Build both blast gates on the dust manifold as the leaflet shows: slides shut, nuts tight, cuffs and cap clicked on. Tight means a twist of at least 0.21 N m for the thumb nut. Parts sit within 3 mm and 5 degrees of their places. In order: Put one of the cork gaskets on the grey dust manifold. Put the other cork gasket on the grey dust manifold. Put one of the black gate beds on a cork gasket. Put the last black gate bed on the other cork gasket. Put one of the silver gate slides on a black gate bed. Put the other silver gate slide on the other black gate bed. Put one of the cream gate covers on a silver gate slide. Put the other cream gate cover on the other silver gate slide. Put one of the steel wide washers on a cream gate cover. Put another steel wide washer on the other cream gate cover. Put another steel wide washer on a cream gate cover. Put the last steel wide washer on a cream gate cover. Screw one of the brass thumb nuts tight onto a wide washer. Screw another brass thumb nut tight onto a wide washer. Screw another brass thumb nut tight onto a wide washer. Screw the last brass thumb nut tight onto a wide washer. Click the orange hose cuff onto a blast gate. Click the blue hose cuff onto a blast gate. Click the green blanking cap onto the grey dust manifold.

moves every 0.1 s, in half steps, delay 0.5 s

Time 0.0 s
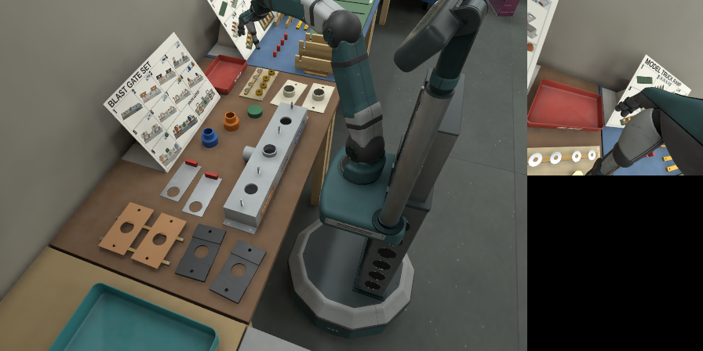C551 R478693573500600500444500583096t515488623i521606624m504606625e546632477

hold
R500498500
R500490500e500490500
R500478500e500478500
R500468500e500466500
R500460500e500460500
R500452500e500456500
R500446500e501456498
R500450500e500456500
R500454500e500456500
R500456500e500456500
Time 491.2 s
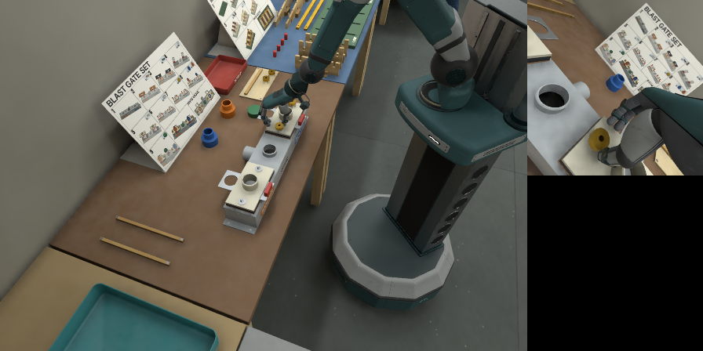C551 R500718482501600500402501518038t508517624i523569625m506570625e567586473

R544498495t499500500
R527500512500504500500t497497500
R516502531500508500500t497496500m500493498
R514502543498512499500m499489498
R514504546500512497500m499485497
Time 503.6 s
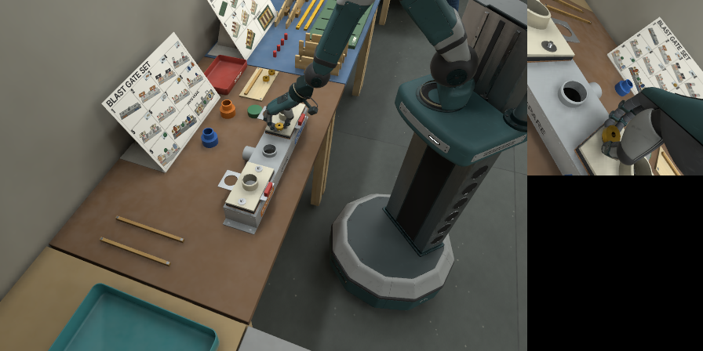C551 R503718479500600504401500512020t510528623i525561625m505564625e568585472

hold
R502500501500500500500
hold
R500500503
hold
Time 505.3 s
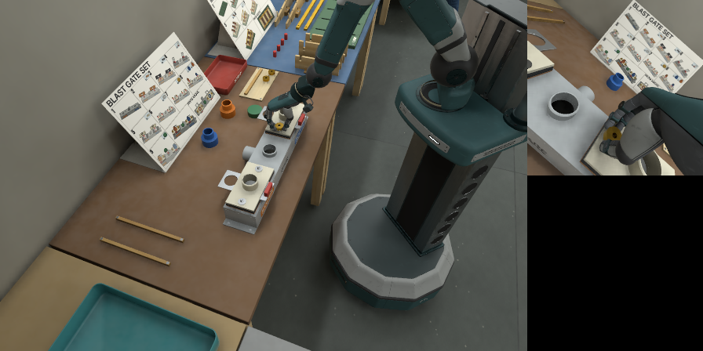C551 R503718479496600491405499530021t514527624i524560625m505566625e567585472

Ri499501500
Rt500501500m501498500
hold
hold
hold
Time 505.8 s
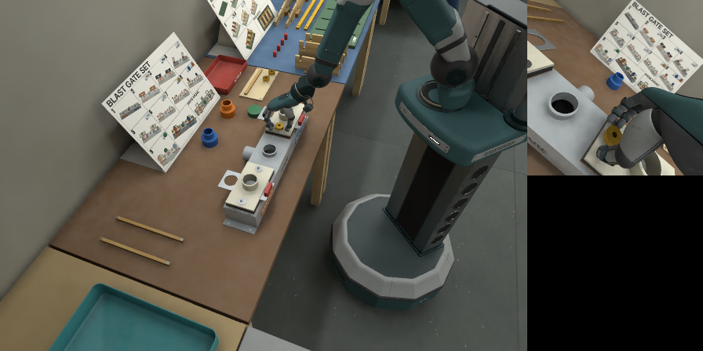C551 R503718479497600491405500531043t515518624i524576625m505576625e567585472

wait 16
R500500500519474495500i500501500
R500500500538448492500t500501500i500499500
R501500498544438495500
R502500494543440499500i500501500
R504500493533454501500t500505499i500499500m500497499
R502500494523470504500t500505500i500496500m500495500
R501502498512484502500
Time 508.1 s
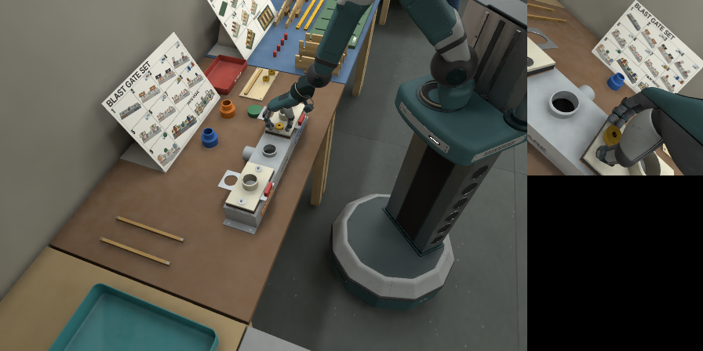C551 R503718479499600499402499519040t515519624i524574625m506574625e567585472

Rt500503500i500496500m500496500
R500500500500500500500t500504500i500496500m500495500
Ri500496500m500495500
Rt500499500i500496500m500495500
Ri500496500m500501500
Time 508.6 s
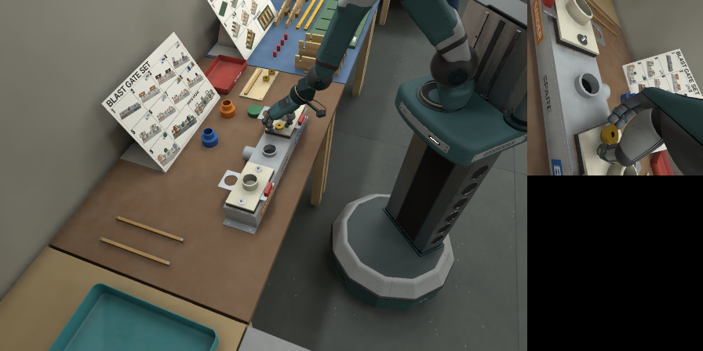C551 R504718480494596527402500479034t515523624i524572625m506571625e567585470

Ri500496500
Ri500495500
Rt501510498i499496499m500494498
Rt502526492i498489496m499486495
Rt504538484i497482492m499481491
Rt504538483i497481492m499481491
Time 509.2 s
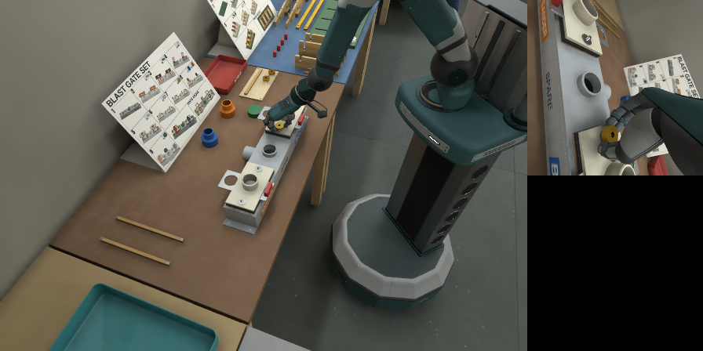C551 R504718480493596529403500477027t515524624i524565626m506567626e567585470

Ri497481492m499481491
hold
R499500502496506499500t504537483
R497500503487518497500
R499500504478528498500
R498498506476534498500
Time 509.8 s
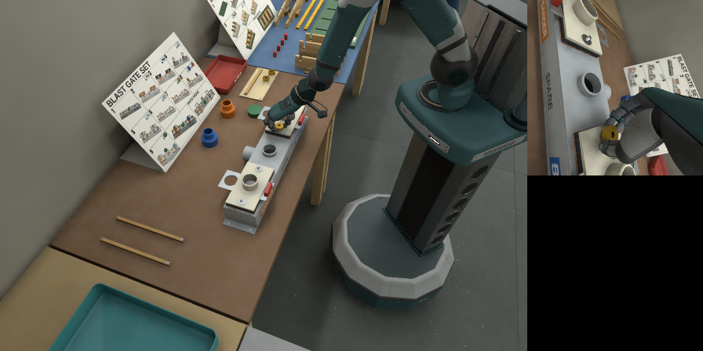C551 R504718480494596529403500477020t516528624i524563625m505564625e567585470

R498498506474536499500
R498498506473538501500
R498498506479530501500
R499498504490516499500
Rt512537483i496483494m501480491
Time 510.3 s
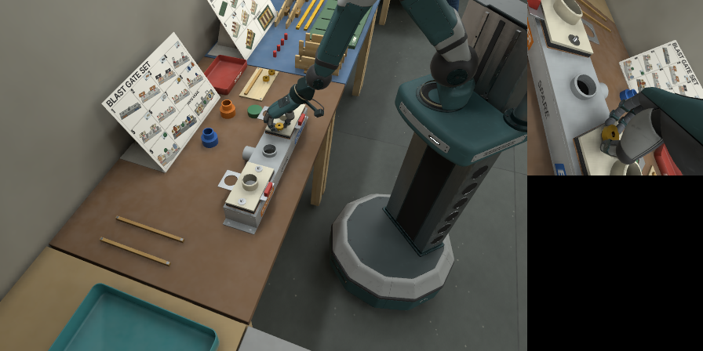C551 R504718480499599516400500494019t513529624i525563624m504564624e568585471

hold
hold
R502500507490516502500t514537483i496483493
R502500510479532506500
R504500511474540507500
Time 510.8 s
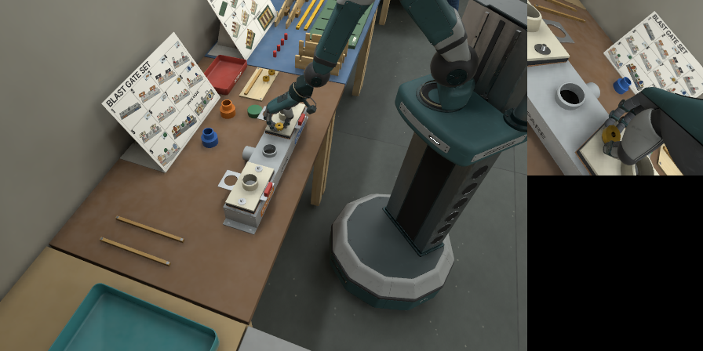C551 R504718479501600502401501514019t509529623i525561625m504564625e568585472

R504500511475538508500t515538482
R504500508485524506500
Rt517537483i495481492
R501500506
hold
Rt514528490i495485494m501485494
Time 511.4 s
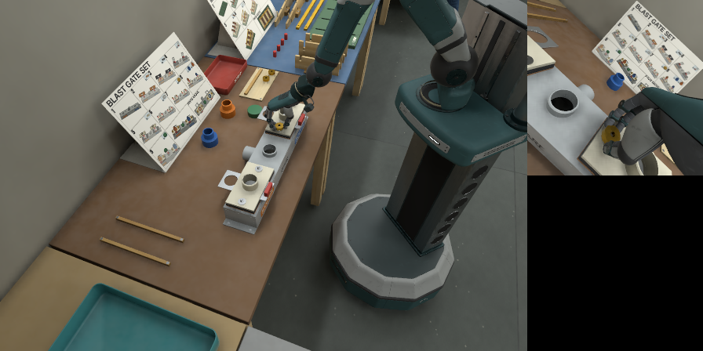C551 R504718480496599489406500535019t508529623i526561625m505564625e568585473

R499500504497504500500t505510497i498495498m500495498
Rt500499500i500501500m500501500
R502500504497504500500t500497500i500503500m499503500
R502500504497504500500t501496500i500505500m499505500
R500500503497504500500t504490500i499512499m500511500
R502500501496504502500t506492501i497511500m502507501
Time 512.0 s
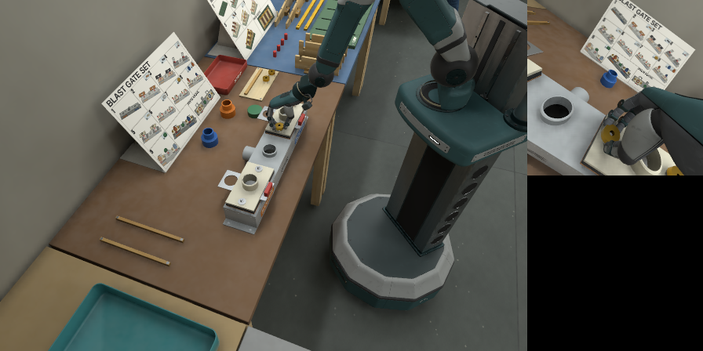C551 R504718480493599485409500541019t508529623i527562625m505565625e568585473

R502498501495508503500t505495501i497506500
R502496501493510505500t503500501m501500500
Rt502501501m501499500
hold
hold
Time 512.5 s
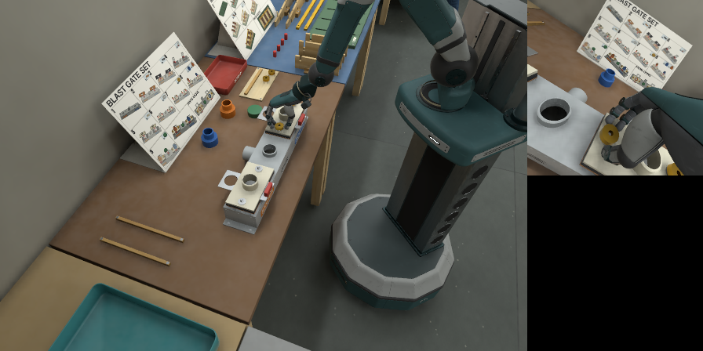C551 R504718481492598483410500544036t510521623i527571625m504573625e568585474

R499480504
R498460512500502500500
R495446540501506498500
R491446570505510497500m500501500
R485464602507512495500
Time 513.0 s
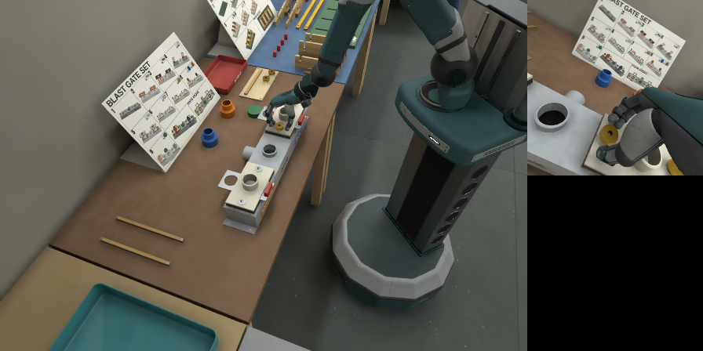C551 R504718481489597480412500548040t515519625i524575625m507574625e568585474

R483484624509514495500
R482496634509514495500
R483500636509512495500t500499500
R484500638509510495500
R484500638509510495500
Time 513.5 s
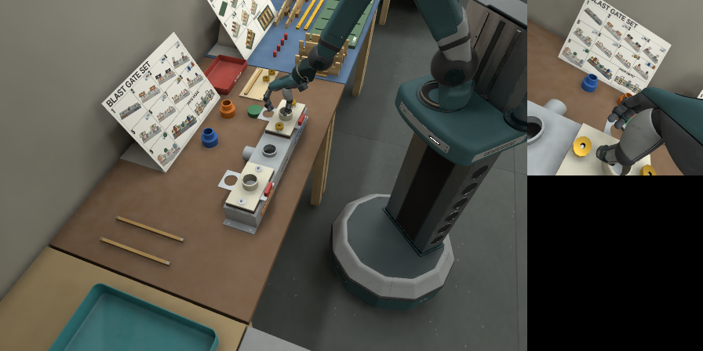C551 R502707491489598483415500553040t515520625i524575625m507574625e576580475

R484500638508508494500
R484502638508508494500
R484502635508506494500
R485508633508504494500
R486534623508502494500
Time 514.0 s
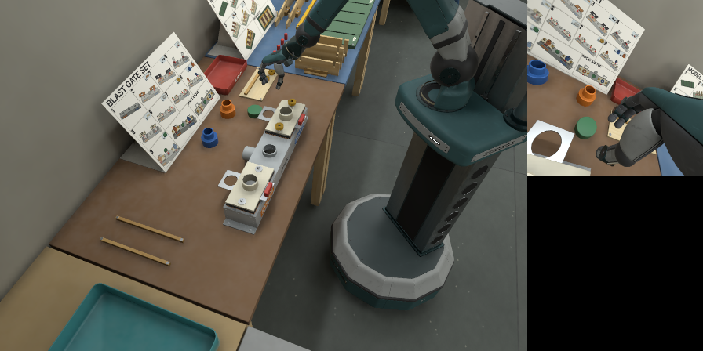C551 R498706525492599491421500562041t515519625i524575625m507575625e574584487

R488564608507502495500
R492588572
R498596537
R500580513
R500554503
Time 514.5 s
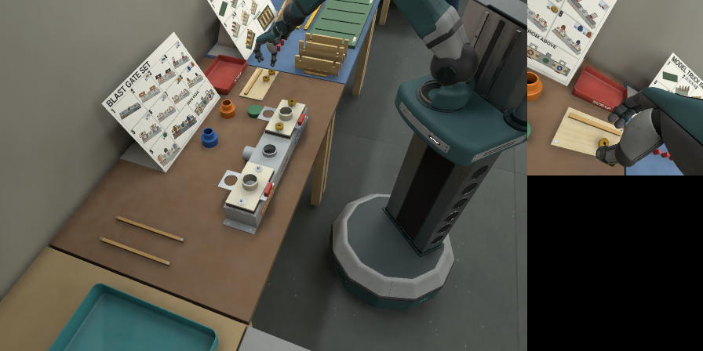C551 R493707560499600497425501566041t515519625i524575625m507575625e570594502

R500528500502500501500
hold
hold
hold
R502510501
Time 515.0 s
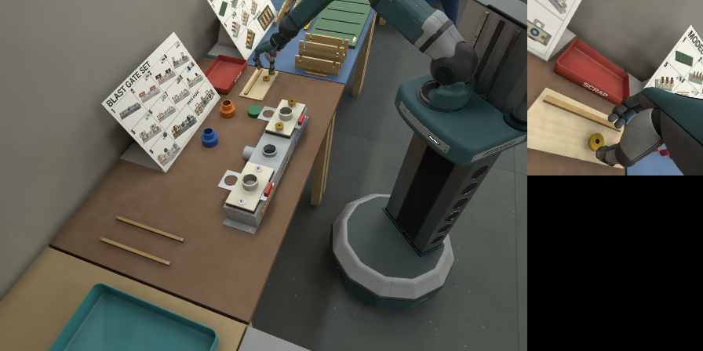C551 R492728573501600500425501567041t515519625i524575625m507575625e563614514

R503522503
R502530501
R500528500
R500526500
R500522500
R500514500
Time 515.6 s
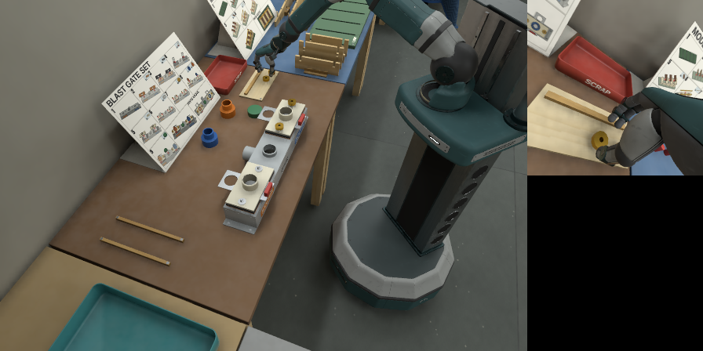C551 R492731573501600500425501567041t515519625i524575625m507575625e562617515

hold
hold
Rt500506500i500496501m500495500
hold
Rt500506500i500495500m500495500
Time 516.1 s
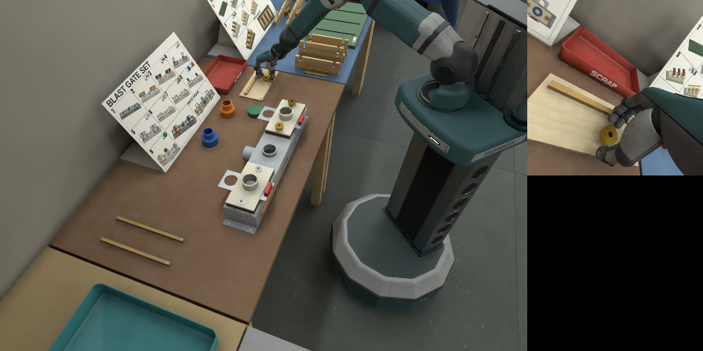C551 R492738573501600500425501567041t515519625i524575625m507575625e561621516

Rt500506500i500493500m500495500
Rt500505500i500493500m500495500
Rt500505500i500494500m500494500
Rt500501499i500498499m500499499
Rt501506499i499497499m500498499
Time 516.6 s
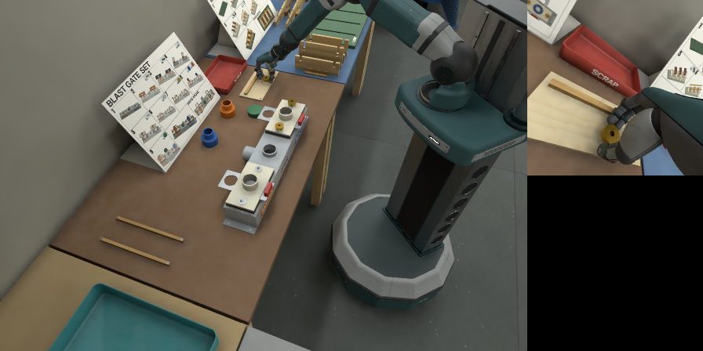C551 R492738573501600500425500567031t515524625i524571626m507570625e561621516

Rt501510497i499496499m500496498
Rt501513497i499494499m499495498
Rm499494498
R500496500i499493498
R500480500
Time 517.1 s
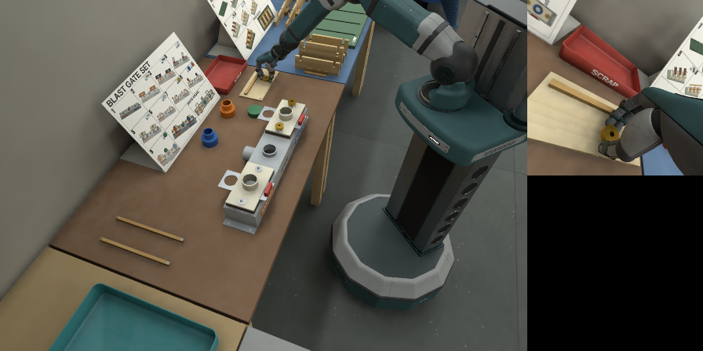C551 R492738573501600500425500567024t515526625i524565626m507567625e561621516

R500462497
R492458478500496500500
R482464453500492500500
R469472425500486500500
R463476401500482500500
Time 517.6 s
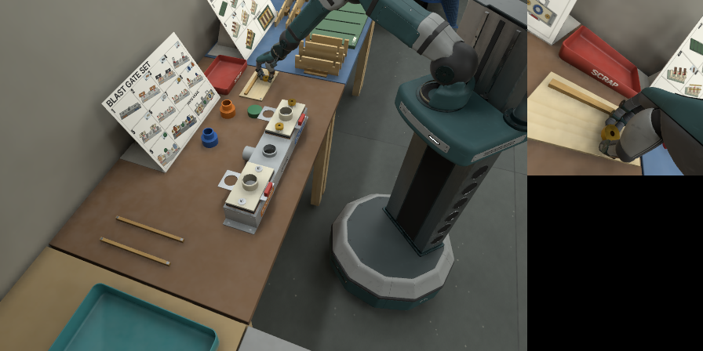C551 R492736573501600500425500567022t515528625i524564626m506566625e561620516

R455478385500480500500
R452480379498478499500
R455482376498478499500
R459482375498476499500
R466480372500476500500
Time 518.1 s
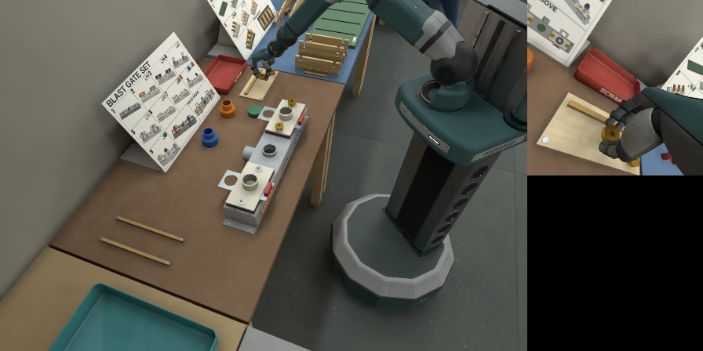C551 R488728562500600500421500561022t515528625i524564626m506566625e561613510

R472480368500476500500
R482480365500478500500
R492482366498478499500
R501482365498478499500
R508482366500476500500
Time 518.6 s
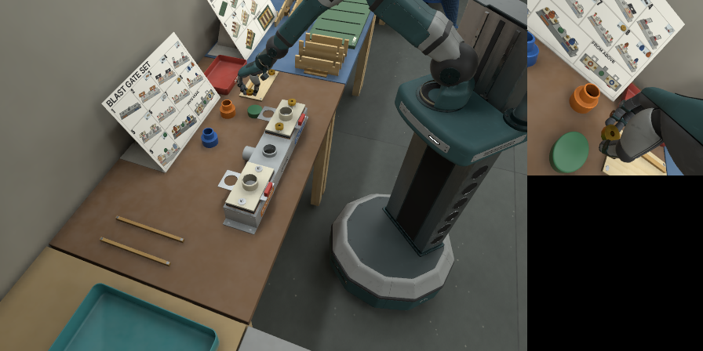C551 R476723527501600501409500542022t515528625i524564626m506566625e556604493

R515482367500476500500
R522484367498476499500
R526484368498476499500
R529482368500476500500
R532482368500474500500
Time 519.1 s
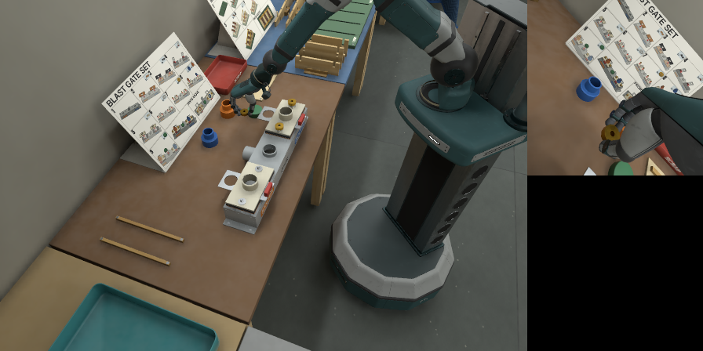C551 R474718496501600501403501524022t515528625i524564626m506566625e556598481

R534484369498474499500
R530488379498476499500
R526494394498480499500
R518504422500484500500
R513512451500490500500
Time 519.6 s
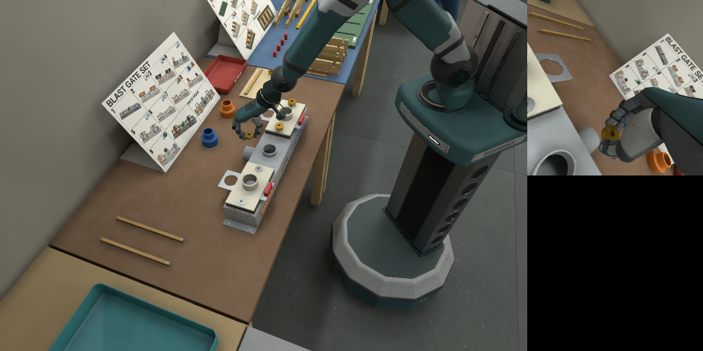C551 R481713460500600501400500499022t515528625i524564626m506566625e562590463

R506510474
hold
hold
hold
R500502500499500502500
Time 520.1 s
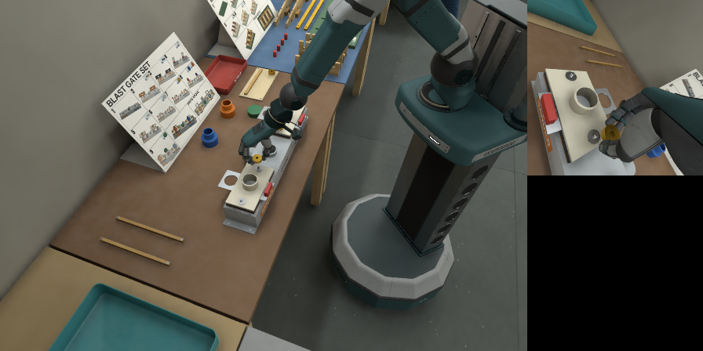C551 R486713437500600501402501482022t515528625i524564626m506566625e564588454

R500506503499502504500
R502508504498502506500
R500508503498502506500
hold
hold
hold
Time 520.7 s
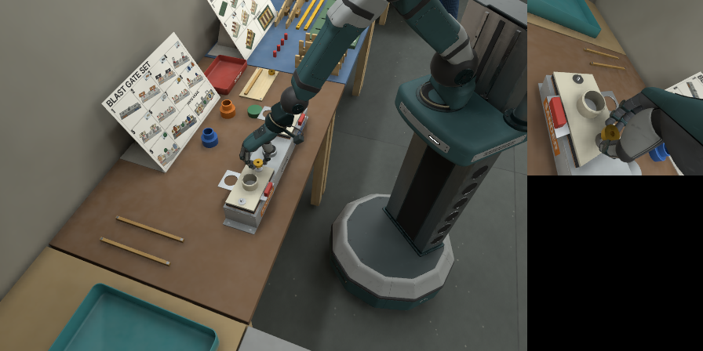C551 R487714436500600501402500482022t515528625i524564626m506566625e563589453

R500504503500502500500
R500508503
R500510503
R502508501
R500504500
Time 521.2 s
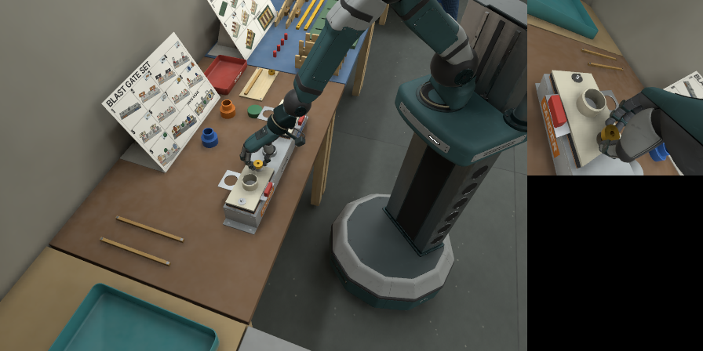C551 R486715436497600500402497483022t515528625i524564626m506566625e563589453

hold
hold
R499504502501500496500t500506498i499497499m500498499
R502506501502498494500t500501500i500500501m500499500
R516504503502498494500t500498500i500502500m500502500
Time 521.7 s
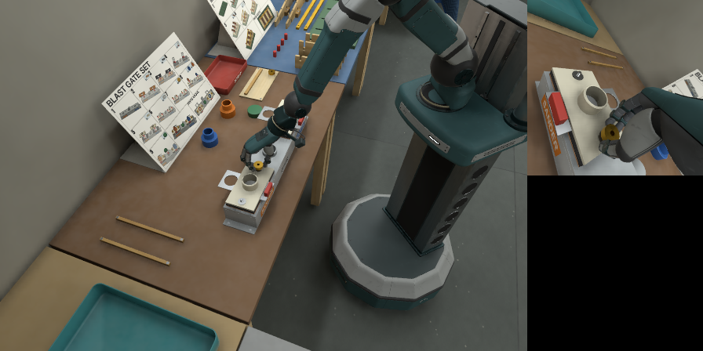C551 R487717436497600499401497484022t515528625i524564626m506566625e562590453

R529504509t500496500i500504500m500504500
R526504522501504498500t500494500i499504499m500504500
R512504533500508500500t500496500i498499498m500500499
R487504525i497493498
R467504509500502497500i497488498m501497499
R455502494i498490498
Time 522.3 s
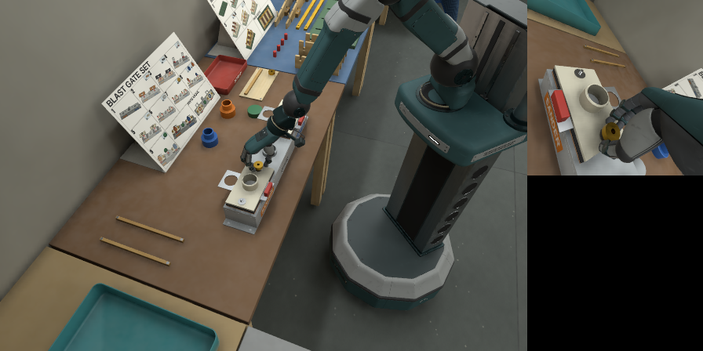C551 R488717437500600501401500483031t515526624i525572627m506573626e562589453

R458500488i500497500
R481498479500496500500t500501500i501501501
R503498469500492503500
R506498461500492503500t505506500
R502498457500492500500t510507500
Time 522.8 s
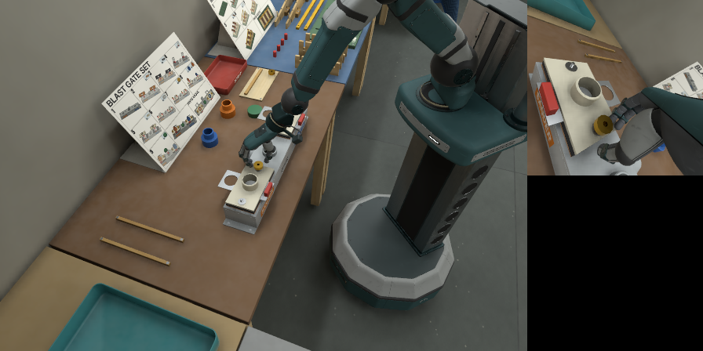C551 R484718440500600500401501486033t515522624i523569624m507571625e560592455

R515498473t512512499
R535500493t508515498
R547500506t503510498
R546500507t498500500i500499500
R523500516500502500500t497496501
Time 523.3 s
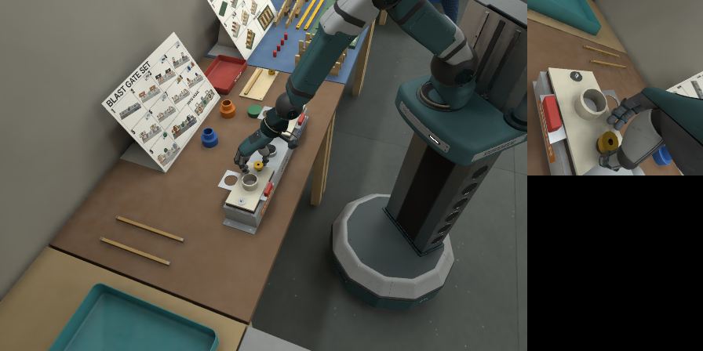C551 R483718433501600501402501480042t511513625i524570625m507571625e559593451

R503502534500508500500m499494499
R497502547498510499500t498497501m498489499
R497502547500510497500t499499500m498486498
R485504534i498493499m499487497
R467502512i498489499
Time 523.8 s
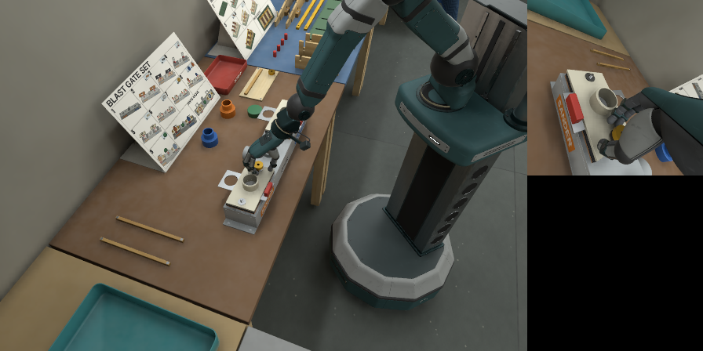C551 R491717433500600501402500480033t518527623i524571625m508578626e563590451

R456502497i498489498m500501500
R456500490i500497499m500504501
R480500481500496500500i500501500m500504501
R503498469500492503500
R508498460500492503500t504506500i500502501
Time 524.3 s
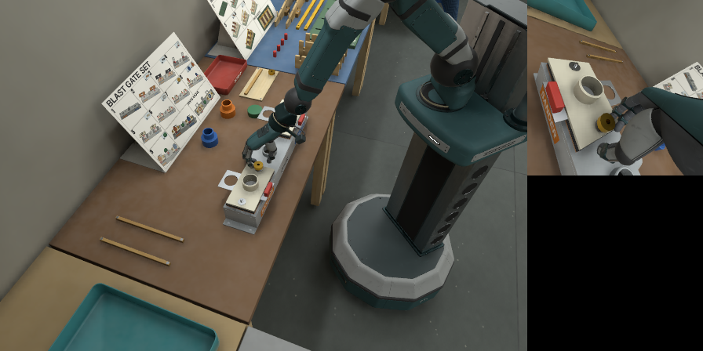C551 R488718441500600500401500486032t515523624i524574626m506567624e562590455

R502498457499492502500t509507500
R515498473t511512500
R535500493t508515499
R547500506t503509499
R545500509t499500500
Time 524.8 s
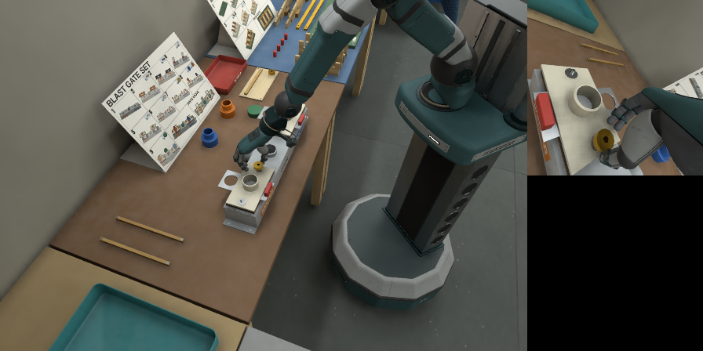C551 R483718435500600501402501482041t507514624i524570625m506570625e559593452

R522500518501502498500t497497500
R505502535501506498500
R498502546500510497500t498498500m499489498
R497504547500510497500m499486497
R483504533i499493499m499486497
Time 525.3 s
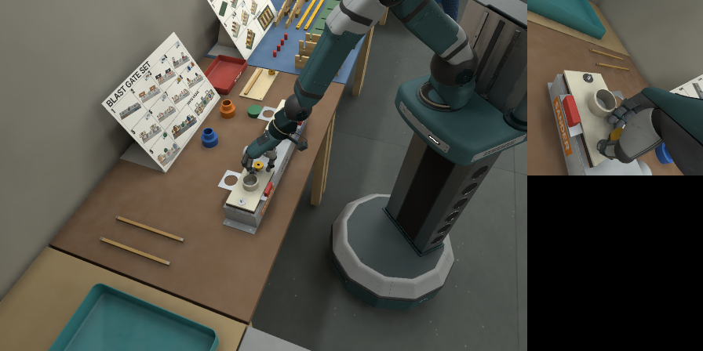C551 R490717433499600500402499480032t518527624i523571626m506577626e563589451

R467502512t500499500i498488498
R456502497i498489498m500501500
R456500490i499497499m500504501
R481500482500496500500i500502500m500505501
R504498470499494502500t501503500i501503501
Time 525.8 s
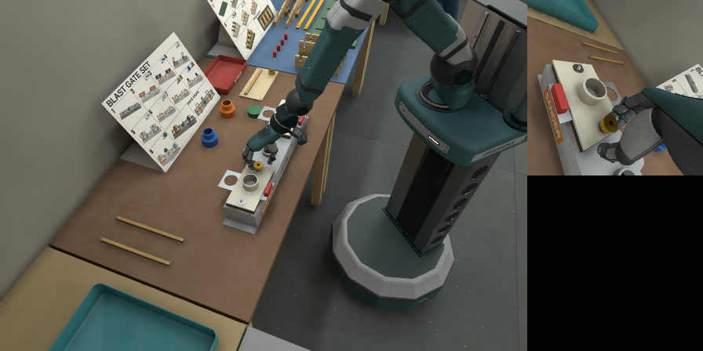C551 R489717440500600500401500485036t515524624i525580627m506569625e563589454

R506498458499492502500t504506500
R502498457499492502500t508508500
R513500475t510513499
R532500493t507515499
R530498502t504510499
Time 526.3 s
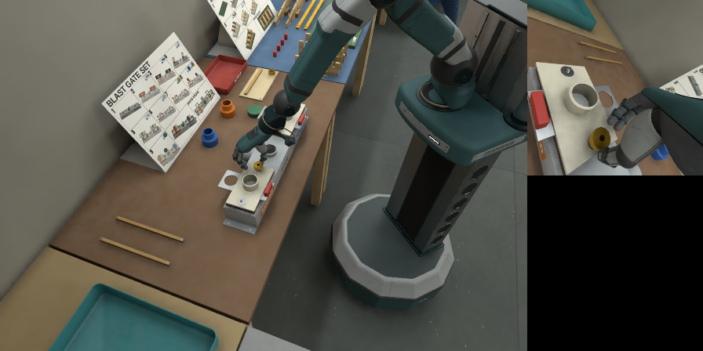C551 R482718437501600501401501484038t508517624i524570625m506570625e559593453

Rt499500500
Rt497496500
hold
R506500499i500498499
R520502501
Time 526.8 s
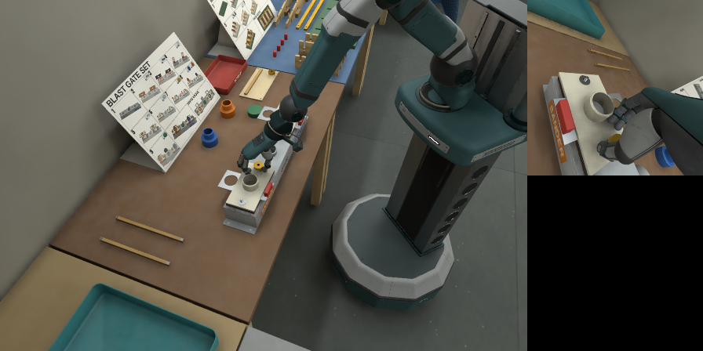C551 R487718432500600500402500480029t518527624i524572626m506571625e561591451

R532502506
R520500519501502498500i501500500
R505502535501506498500m500494499
R498502546501508498500m499489498
R496502546500510500500i499500500m499485497
